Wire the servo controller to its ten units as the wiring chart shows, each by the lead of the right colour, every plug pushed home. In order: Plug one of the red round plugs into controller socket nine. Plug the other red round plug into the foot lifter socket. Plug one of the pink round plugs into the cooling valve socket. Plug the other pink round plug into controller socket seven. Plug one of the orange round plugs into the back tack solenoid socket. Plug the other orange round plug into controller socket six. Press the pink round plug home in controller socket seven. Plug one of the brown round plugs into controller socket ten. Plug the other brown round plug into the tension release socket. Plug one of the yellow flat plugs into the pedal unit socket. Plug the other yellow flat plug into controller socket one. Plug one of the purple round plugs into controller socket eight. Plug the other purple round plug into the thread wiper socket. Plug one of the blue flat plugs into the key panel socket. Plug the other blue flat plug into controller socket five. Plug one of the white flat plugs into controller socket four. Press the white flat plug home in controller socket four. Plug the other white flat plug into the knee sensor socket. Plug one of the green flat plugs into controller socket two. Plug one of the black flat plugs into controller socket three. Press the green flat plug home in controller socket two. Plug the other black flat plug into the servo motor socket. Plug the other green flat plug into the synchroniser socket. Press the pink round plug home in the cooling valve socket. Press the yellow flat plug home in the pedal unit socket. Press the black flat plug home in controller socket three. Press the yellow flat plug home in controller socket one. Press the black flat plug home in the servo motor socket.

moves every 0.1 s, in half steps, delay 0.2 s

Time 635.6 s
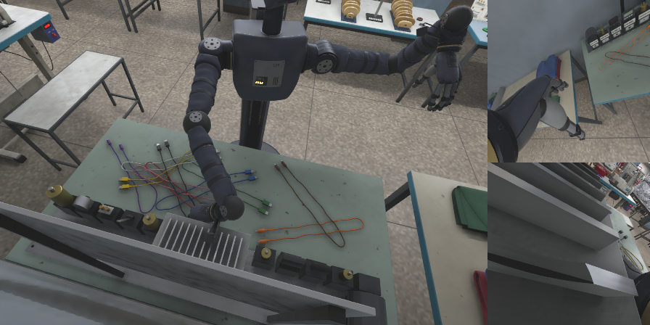C555 R472706321493599486409499542000t516536606i519557608m507545563r489543556l478542551e469645390 L661620409500600500495500600096t515512623i521394624m504394625r487393622l472396602e672635479

hold
R496498493
hold
R496500493
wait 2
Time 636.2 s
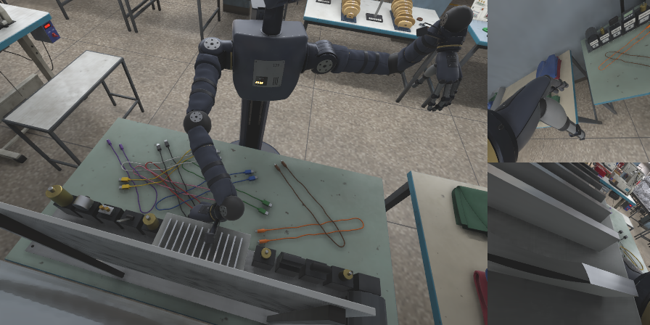C555 R472706321493599486409499542000t516536606i519557608m507545563r489543556l478542551e469645390 L661620409500600500495500600096t515512623i521394624m504394625r487393622l472396602e672635479

hold
R494500491
hold
R494498489
Rt507518490
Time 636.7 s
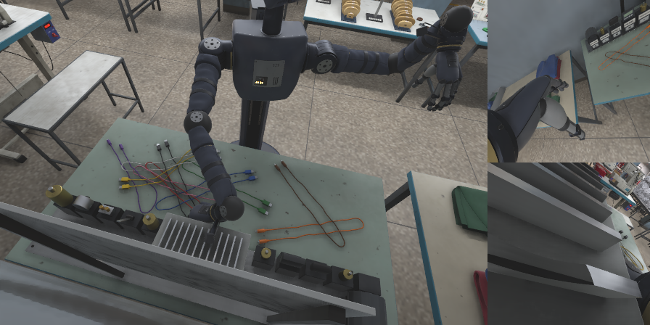C555 R472706321493599486409499542000t516536606i519557608m507545563r489543556l478542551e469645390 L661620409500600500495500600096t515512623i521394624m504394625r487393622l472396602e672635479

hold
R496500493
R494500491
R494500491
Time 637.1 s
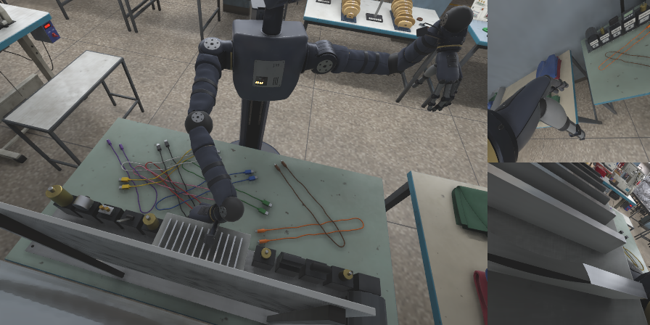C555 R471706320493599486409500542000t516536606i519556608m507545563r489543556l478542551e470645390 L661620409500600500495500600096t515512623i521394624m504394625r487393622l472396602e672635479

R496500490
R494500489
hold
hold
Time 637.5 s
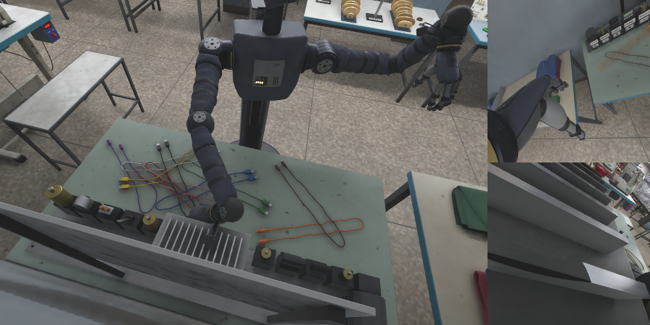C555 R471706320493599486409500542000t516536606i519557608m507545563r489543556l478542551e472645390 L661620410500600500495500600096t515512623i521394624m504394625r487393622l472396602e672635479

hold
R493500487
hold
Rt504517489
R493500490
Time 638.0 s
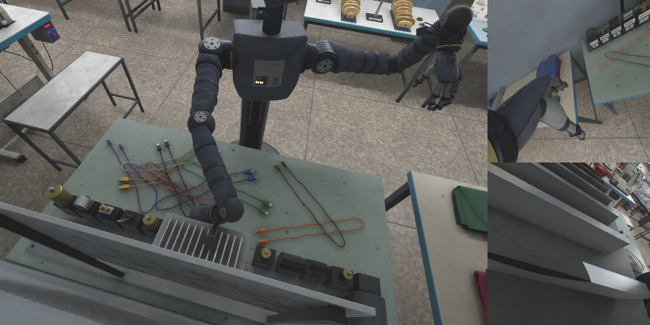C555 R471706320493599486409500542000t516536606i519557608m507545563r489543556l478542551e472645389 L661620410500600500495500600096t515512623i521394624m504394625r487393622l472396602e672635479

hold
R493500490
hold
R494500489
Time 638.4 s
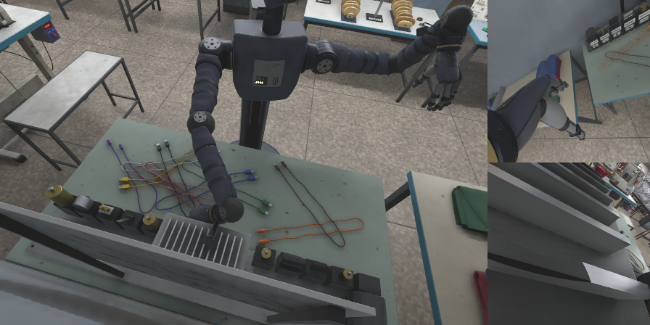C555 R471706319493599485409500542000t515536605i519557608m507545563r489543556l478542551e472645389 L661620410500600500495500600096t515512623i521394624m504394625r487393622l472396602e672635479

hold
hold
hold
R494500494
R496500499
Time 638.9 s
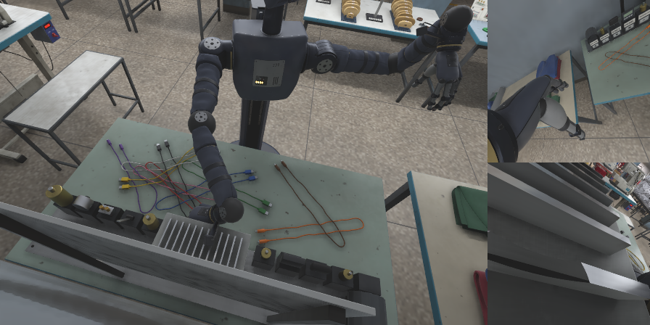C555 R471706319493599485409500542000t514536605i519557608m507545563r489543556l478542551e473645389 L661620410500600500495500600096t515512623i521394624m504394625r487393622l472396602e672635479

R497500503501500499500
R499500507
R500500508
R501498510
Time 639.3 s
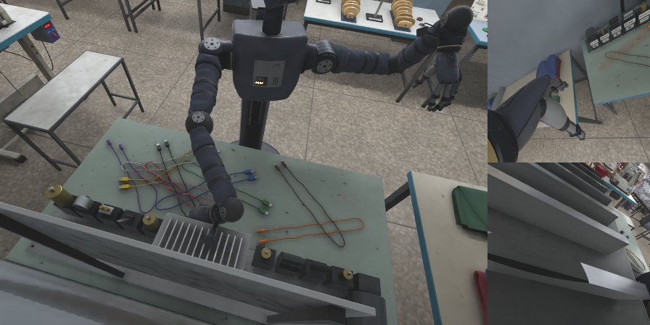C555 R471706320493599485409500542000t515536605i519556608m507545563r489543556l478542551e469645390 L661620409500600500495500600096t515512623i521394624m504394625r487393622l472396602e672635479

hold
R500498506
hold
hold
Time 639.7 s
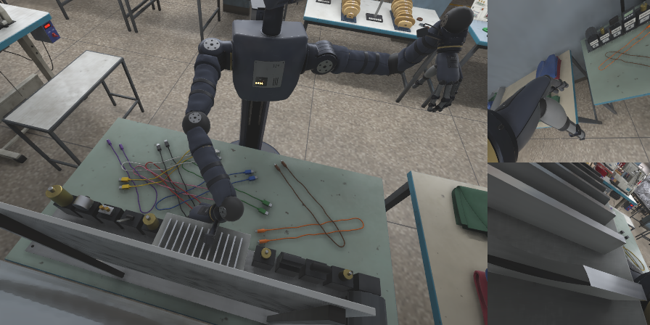C555 R471706320493599485409500542000t517535606i519556607m507545563r489543556l478542551e468644390 L661620409500600500495500600096t515512623i521394624m504394625r487393622l472396602e672635479

R499500504
hold
hold
R499498504
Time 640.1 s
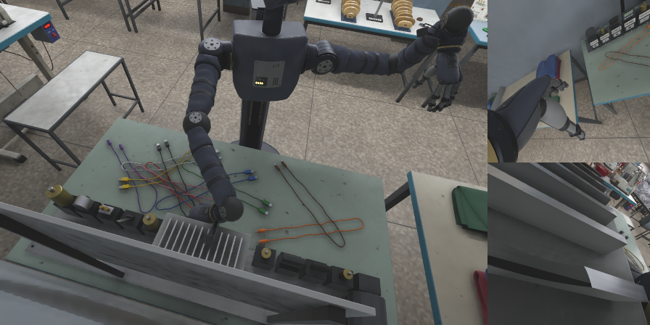C555 R471706320493599486409500542000t516535606i519556607m507545563r489543556l478542551e469644390 L661620409500600500495500600096t515512623i521394624m504394625r487393622l472396602e672635479

hold
hold
hold
R499498501t503518489i504483489
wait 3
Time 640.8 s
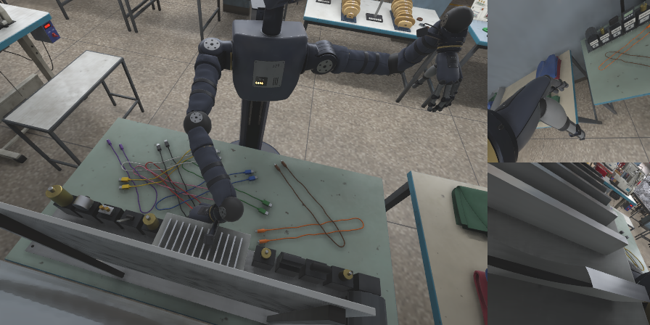C555 R471706320493599486409500542000t516535606i519556608m507545562r489543556l478542551e469644390 L661620409500600500495500600096t515512623i521394624m504394625r487393622l472396602e672635479

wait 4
R499500501500500500500t502515491i503485490
Rt501507497i501493497
Rt500499500i499500500
R500500503t501498500i500502500
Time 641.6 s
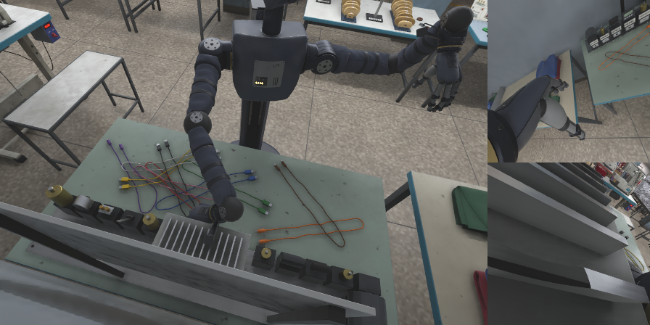C555 R471706320493599486409500542000t515535606i519556608m507545562r489543556l478542551e469644390 L661620409500600500495500600096t515512623i521394624m504394625r487393622l472396602e672635479

R500500503t501497501i500503500
Rt500496500i499503500
Rt500494500i499507499m500499504r500499504l501498502
Rt501495500m500499506l500499502
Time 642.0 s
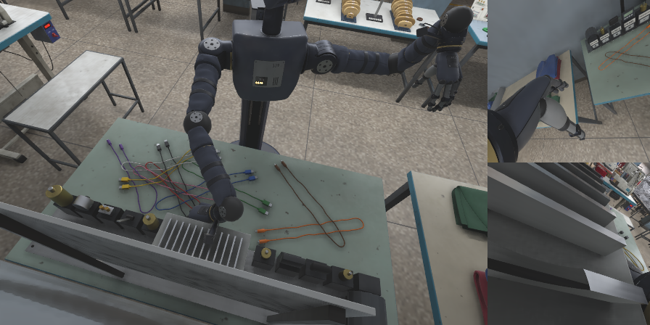C555 R471706320493599486409500542005t516532607i518559608m507545562r489543556l478542551e469644390 L661620409500600500495500600096t515512623i521394624m504394625r487393622l472396602e672635479

Rt502499500m500500506r500498507l500499504
Ri500501500m500500506l500499503
Rm500500505r500500503l501498504
Rt500501500m500499504r500500502l501499504
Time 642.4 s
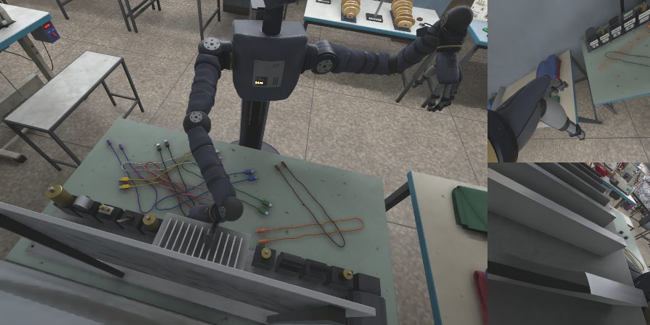C555 R471706320493599486409500542012t517528606i518565607m507544569r490541562l478541554e469644390 L661620409500600500495500600096t515512623i521394624m504394625r487393622l472396602e672635479

Rr500500502l501499503
R500498500
R500494503r500500501l500500501
R500490503
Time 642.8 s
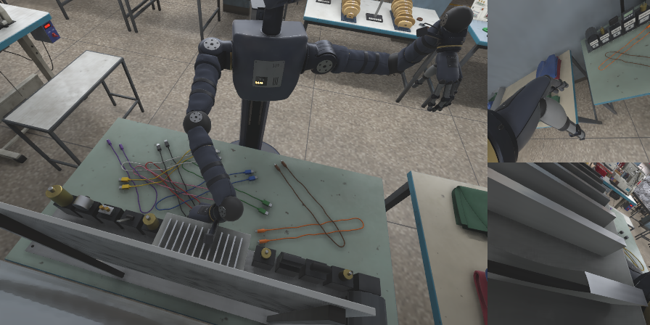C555 R471706320493599486409500542011t517529606i518565607m507543574r490540565l479539559e469644390 L661620409500600500495500600096t515512623i521394624m504394625r487393622l472396602e672635479

R500486503
R500482503
R500480503
R501480501
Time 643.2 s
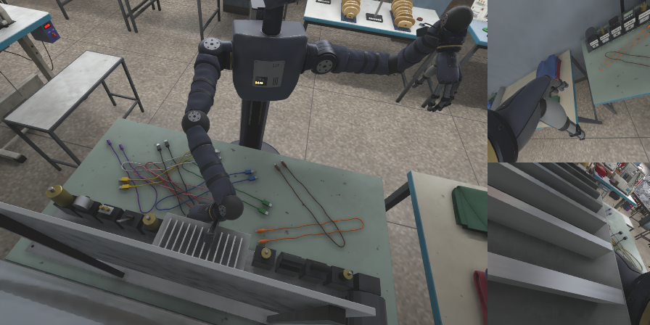C555 R471704321493599486409500542010t517529606i518565607m507543574r490541566l478539559e467643390 L661620409500600500495500600096t515512623i521394624m504394625r487393622l472396602e672635479

R501484501
R501488501
R499492501
R500494500
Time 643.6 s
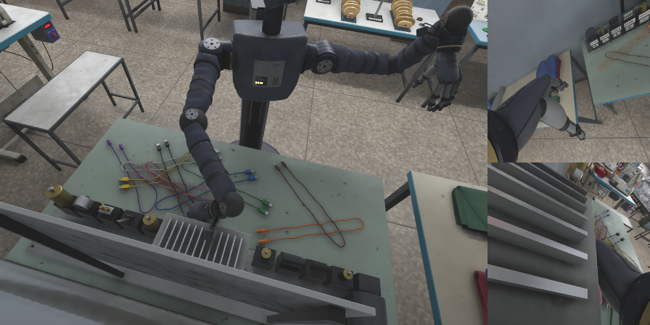C555 R472700321493599486409500542010t517529606i518565607m507543574r490541566l478539559e466641390 L661620409500600500495500600096t515512623i521394624m504394625r487393622l472396602e672635479

R500498500
hold
hold
R501500501500496500500
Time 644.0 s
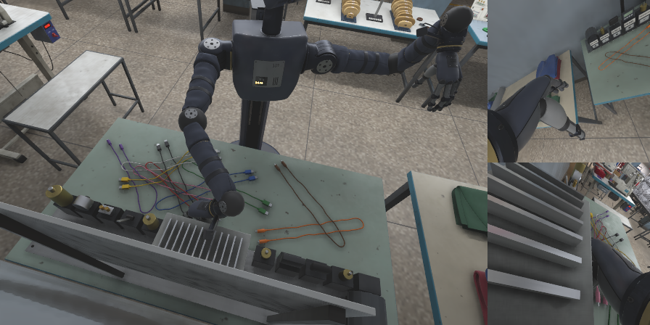C555 R472699321493599486409500542010t517529606i518565607m507543574r490541566l478539559e466641390 L661620409500600500495500600096t515512623i521394624m504394625r487393622l472396602e672635479

R504500504499490499500
R504500507497484500500
R503500509497480500500
R507500510499474499500
R508500511499470499500
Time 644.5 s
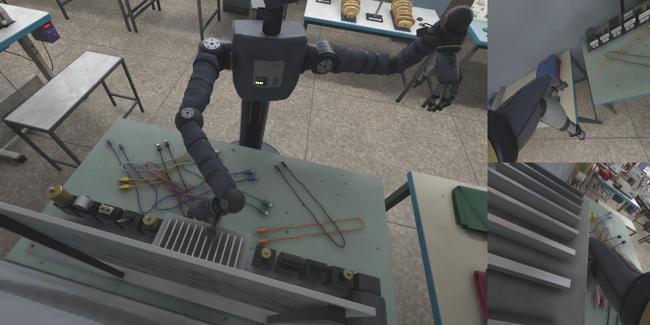C555 R473699322495599484406500534010t517529606i518565607m507543574r490541566l478539559e460641391 L661620409500600500495500600096t515512623i521394624m504394625r487393622l472396602e672635479

R510500513499470499500
R510502513497470500500
R510502510497468500500
R508502511499468499500
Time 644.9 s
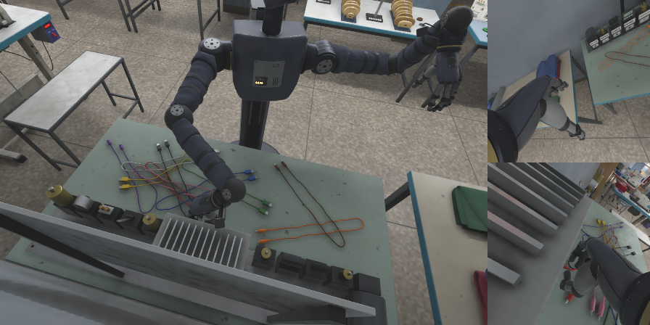C555 R475699325499598482401501513010t517529606i518565607m507543574r490541566l478539559e451640393 L661620409500600500495500600096t515512623i521394624m504394625r487393622l472396602e672635479

R508502511499470499500
R510502513499470499500
R510502510497468500500
R510502510497468500500
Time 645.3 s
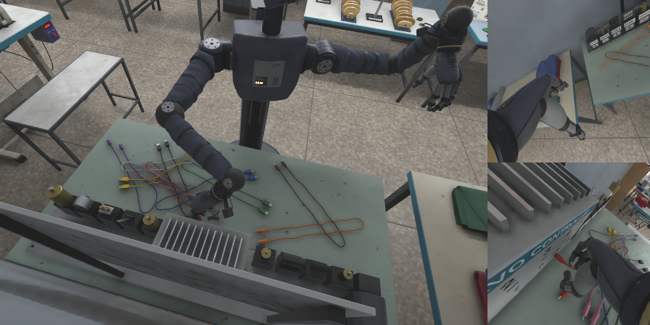C555 R477700327504598480401502490010t517529606i518565607m507543574r490541566l478539559e444639395 L661620409500600500495500600096t515512623i521394624m504394625r487393622l472396602e672635479

R508502511499470499500
R508502511499470499500
R508502511497468500500
R510500510496468499500
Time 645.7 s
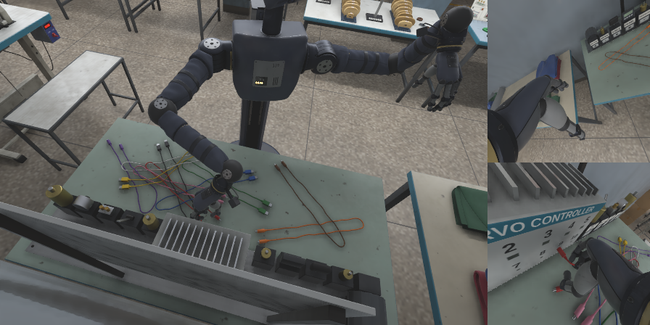C555 R479700329509598480406502467010t517529606i518565607m507543574r490541566l478539559e438638398 L661620409500600500495500600096t515512623i521394624m504394625r487393622l472396602e672635479

R511500511497470497500
R511502511499470499500
R510504510497468500500
R510506510497468500500
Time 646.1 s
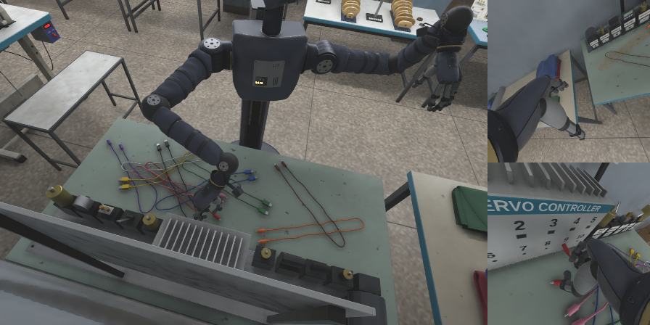C555 R482700332514597481416501446010t517529606i518565607m507543574r490541566l478539559e432638402 L661620409500600500495500600096t515512623i521394624m504394625r487393622l472396602e672635479

R508508511499470499500
R510512510499470499500
R507526510499474499500
R506538509499478499500
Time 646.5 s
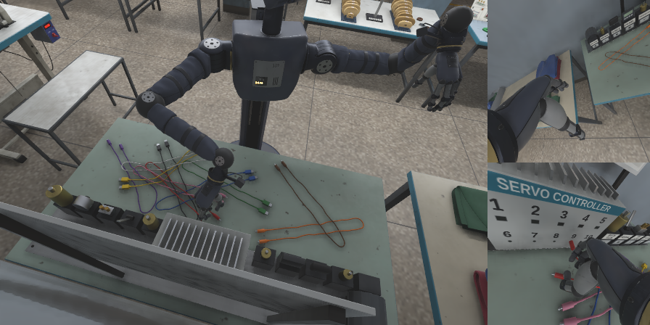C555 R484702334518597483430500428010t517529606i518565607m507543574r490541566l478539559e427638405 L661620409500600500495500600096t515512623i521394624m504394625r487393622l472396602e672635479

R501540504499488499500
R500534500
R500526500
R500518500
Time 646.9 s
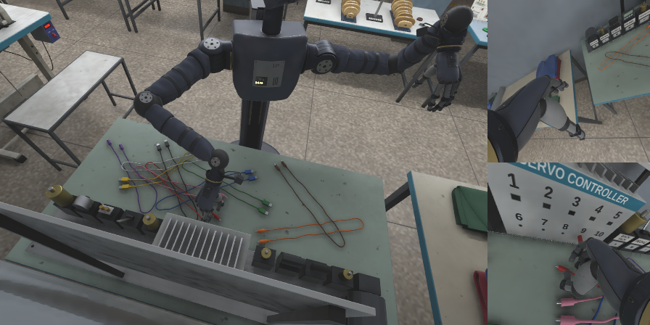C555 R485709335521597485440500420010t517529606i518565607m507543574r490541566l478539559e426641407 L661620409500600500495500600096t515512623i521394624m504394625r487393622l472396602e672635479

hold
hold
R500500500
hold
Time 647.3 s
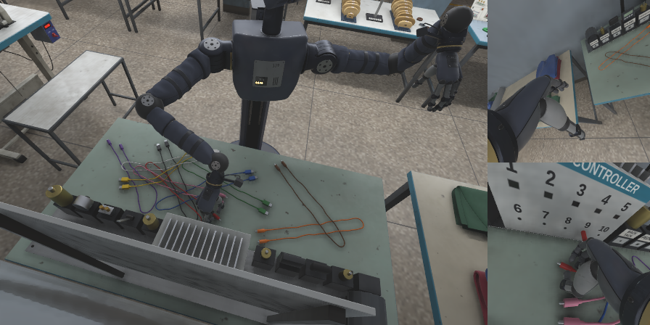C555 R485712335521597485440500420010t517529606i518565607m507543574r490541566l478539559e426642407 L661620409500600500495500600096t515512623i521394624m504394625r487393622l472396602e672635479

hold
R500502500
R499504499500502500500
R499506499
R497506497500502500500
R499504496500502500500
R500504497
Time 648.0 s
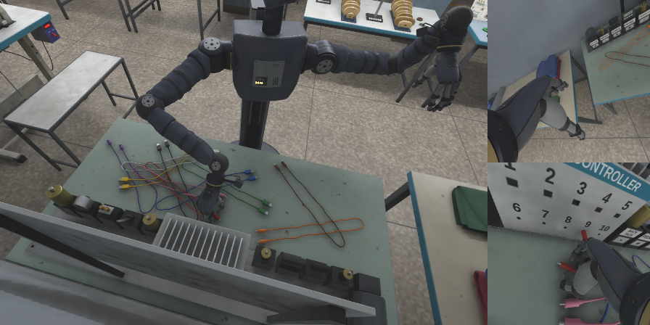C555 R485713335521597484439500420010t517529606i518565607m507543574r490541566l478539559e426643407 L661620409500600500495500600096t515512623i521394624m504394625r487393622l472396602e672635479

R500504500500502500500
R499506501
R499506501
R500506500
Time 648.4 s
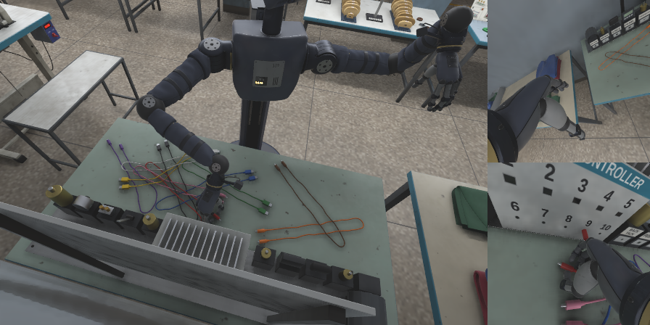C555 R485714334521597484438500421010t517529606i518565607m507543574r490541566l478539559e427644406 L661620409500600500495500600096t515512623i521394624m504394625r487393622l472396602e672635479

R501506501
R501506501
R500508500
R500500500
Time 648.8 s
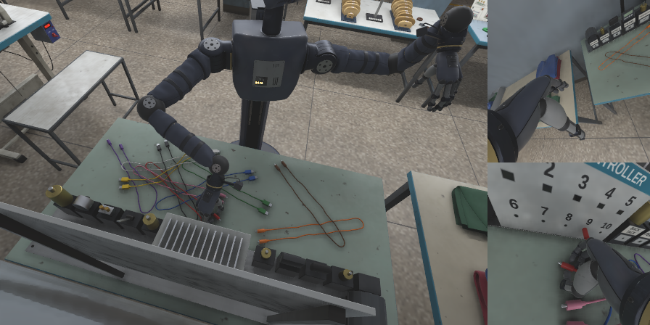C555 R485715334521597484438500421010t517529606i518565607m507543574r490541566l478539559e427644406 L661620409500600500495500600096t515512623i521394624m504394625r487393622l472396602e672635479

Rt500499501
hold
hold
hold
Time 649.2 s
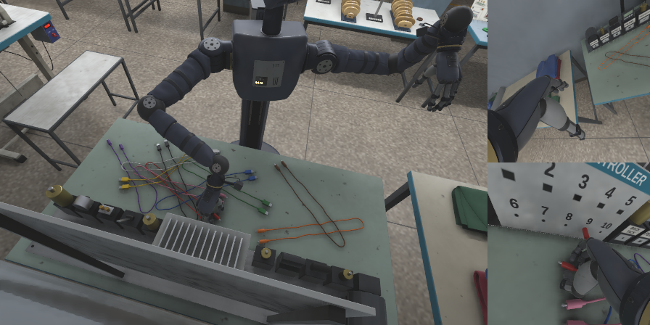C555 R485715334521597484438500421010t517529606i518565607m507543574r490541566l478539559e427644406 L661620409500600500495500600096t515512623i521394624m504394625r487393622l472396602e672635479

hold
Rt500503500i500497500
Rt500505500i500495500
hold
Ri500495500
Ri501495500
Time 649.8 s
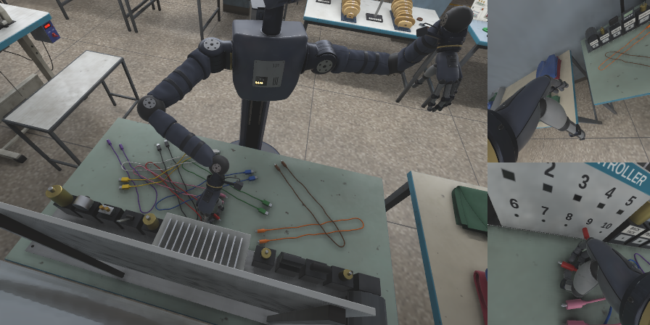C555 R485715335521597484438500421005t517532606i518562608m507543574r490541566l478539559e427644406 L661620409500600500495500600096t515512623i521394624m504394625r487393622l472396602e672635479

Rt500502500i501495500
Rt501503498i501495498l501500499
Rt501511494i502490493m500500497r500500497l501501498
R500502500t502517489i503485488l501500497
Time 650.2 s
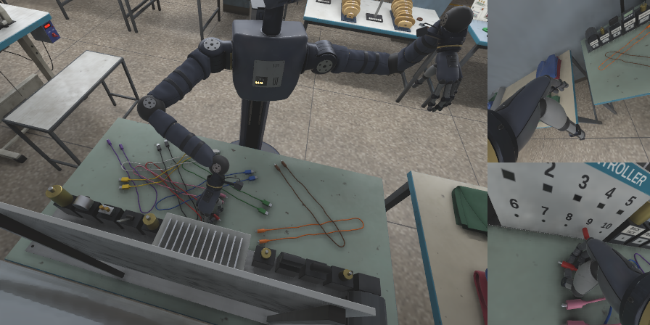C555 R485715334521597484438500421002t518533607i519558608m507543574r490541566l478539559e427644406 L661620409500600500495500600096t515512623i521394624m504394625r487393622l472396602e672635479

Rt501512493i502488492m500500497r500500497l501500497
R500502500t501507497i501493496m500500497r500500497l501500498
Rt501504499i499495498m500500497l500500498
R500502500m500500497r500500497l500500498
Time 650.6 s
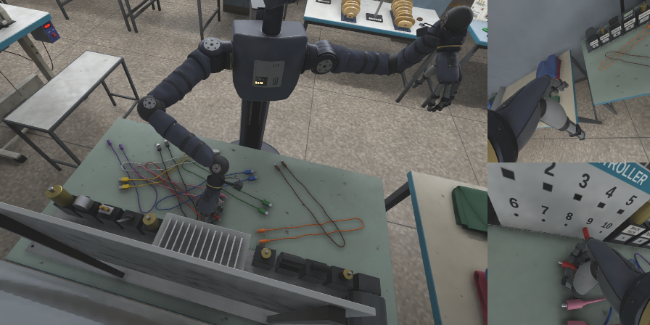C555 R485716334521597484438500421000t517536604i522557606m507543570r490540562l479539556e427644406 L661620409500600500495500600096t515512623i521394624m504394625r487393622l472396602e672635479

Ri500494497m500500497l500500498
Rt501507497i501492496m500500497r500501497l500501498
Rt502509495i502491495m500500497l500501498
Rt501511494i502489494m500501498r500501498
